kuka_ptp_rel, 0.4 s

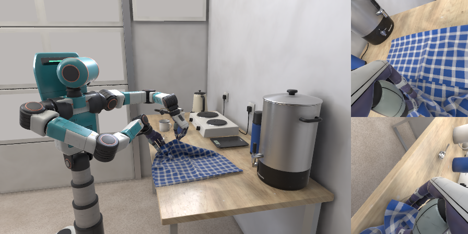R joints 65 -21 -93 90 40 -73 -24, 290 346 916, 64 2 -77, -45 82 -35, 40, tips 15 20 122, 21 75 123, 4 75 123, -12 75 120, -28 77 107. L joints -18 84 23 124 71 -75 38, 401 391 1004, -21 -1 -98, -97 -8 21, 0, tips 15 -40 123, 21 -53 121, 2 -48 123, -13 -48 119, -28 -50 106. Torso joints 428. Camera 1087 -608 1478, -56 78 -28, 82 57 -2

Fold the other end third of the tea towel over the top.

R: PTP_REL {A1 -0.07, A2 0.08, A3 -0.08, A4 -0.04, A5 -0.07, A6 0.13, A7 -0.03}
R: GRIP(38.1)
R: SET_thumb({thumb_x 0.0, thumb_y 2.0, thumb_z 0.0})
R: SET_index({index_x 0.0, index_y -1.4, index_z 0.0})
R: SET_middle({middle_x 0.2, middle_y -2.1, middle_z -0.2})
R: SET_ring({ring_x -0.1, ring_y -1.2, ring_z 0.2})
R: SET_little({little_x 0.0, little_y -2.0, little_z 0.3})
